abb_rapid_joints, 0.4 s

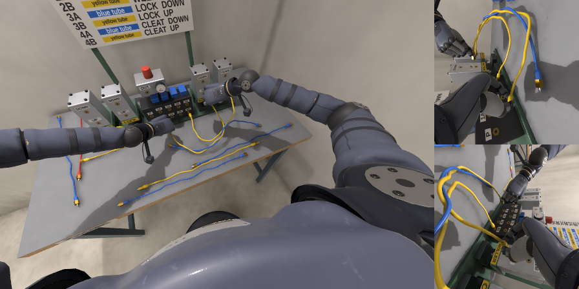R joints 57 49 -64 99 80 -39 -70, 615 -143 144, 68 6 -73, -8 100 1, 0, tips 12 37 123, 18 58 125, 6 45 63, -10 42 56, -22 42 51. L joints 89 34 -126 100 1 -23 40, 595 78 58, 68 8 -73, -12 99 0, 1, tips 20 -35 124, 16 -58 125, 7 -45 62, -10 -43 56, -22 -42 51. Torso joints 755. Base. Camera 115 -21 602, 50 -16 -85, -30 -95 0
T_ROB_R: MoveAbsJ [57.1,48.9,-64.2,98.6,80.2,-39.2,-70.0], vmax, fine, tool0;
T_ROB_R: g_MoveTo 0.0;
T_ROB_R: Set_thumb [11.7,37.0,123.5];
T_ROB_R: Set_index [17.6,58.3,125.2];
T_ROB_R: Set_middle [6.0,45.1,63.1];
T_ROB_R: Set_ring [-10.4,42.4,56.0];
T_ROB_R: Set_little [-21.9,42.1,50.9];
T_ROB_L: MoveAbsJ [89.4,34.0,-125.5,100.2,1.3,-22.5,39.8], vmax, fine, tool0;
T_ROB_L: g_MoveTo 1.0;
T_ROB_L: Set_thumb [20.0,-35.5,124.3];
T_ROB_L: Set_index [15.8,-57.8,125.3];
T_ROB_L: Set_middle [6.7,-45.2,62.4];
T_ROB_L: Set_ring [-10.4,-42.7,55.9];
T_ROB_L: Set_little [-21.9,-41.6,51.0];
Set_torso [755.4];
Set_base [0.0,0.0,0.0];

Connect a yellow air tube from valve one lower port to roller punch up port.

T_ROB_R: MoveAbsJ [57.9,45.1,-63.9,92.1,84.0,-40.0,-76.3], vmax, fine, tool0;
T_ROB_R: Set_thumb [17.3,56.1,116.4];
T_ROB_R: Set_index [19.4,39.4,117.1];
T_ROB_R: Set_middle [6.0,45.1,63.0];
T_ROB_R: Set_ring [-10.6,42.6,55.9];
T_ROB_R: Set_little [-21.5,42.1,50.7];
T_ROB_L: MoveAbsJ [87.8,32.6,-124.5,94.2,1.0,-17.7,39.5], vmax, fine, tool0;
T_ROB_L: g_MoveTo 0.0;
T_ROB_L: Set_thumb [19.7,-48.7,119.5];
T_ROB_L: Set_index [17.8,-43.8,120.3];
T_ROB_L: Set_middle [6.6,-44.5,62.7];
T_ROB_L: Set_ring [-10.6,-43.0,55.7];
T_ROB_L: Set_little [-21.5,-41.6,51.1];
